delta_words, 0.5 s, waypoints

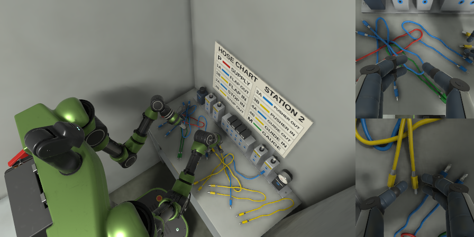R 89 1251 548, 0 100 -1, -86 0 -52, 24, tips 0 -21 145, 12 20 146, -12 20 147. L -76 1135 671, 39 88 26, 48 4 -88, 25, tips 0 21 145, 12 -21 147, -12 -21 147. Base. Camera 1277, -8 85 52, 100 10 0

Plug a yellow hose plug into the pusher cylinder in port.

R down 9 tipaway 0 close 2t500503500i500498500m500498500 L tipaway 0 close 1t500501500i500499500m500499500 B500500500
